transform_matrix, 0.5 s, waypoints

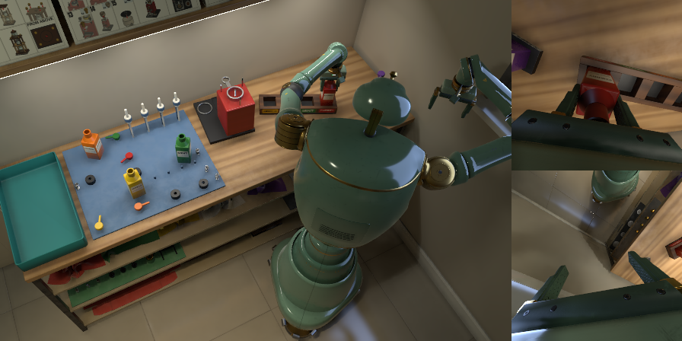R 397 -261 1186, 0 0 -100, 0 100 0, 110. L 601 192 926, -1 -1 -100, -37 93 -1, 56. Base. Camera -911 89 2451, 53 15 -83, 32 -95 4
right matrix: -1.000 0.000 0.001 0.397 0.000 1.000 -0.002 -0.261 -0.001 -0.002 -1.000 1.186; gripper: 0.110
left matrix: -0.929 -0.369 -0.006 0.601 -0.369 0.929 -0.009 0.192 0.009 -0.006 -1.000 0.926; gripper: 0.056
base: 0.000 0.000 0.000

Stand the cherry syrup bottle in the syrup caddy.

right matrix: -1.000 0.000 -0.003 0.397 0.000 1.000 0.000 -0.261 0.003 0.000 -1.000 1.186
left matrix: -0.930 -0.369 -0.004 0.601 -0.369 0.930 -0.001 0.191 0.004 0.000 -1.000 0.912; gripper: 0.046
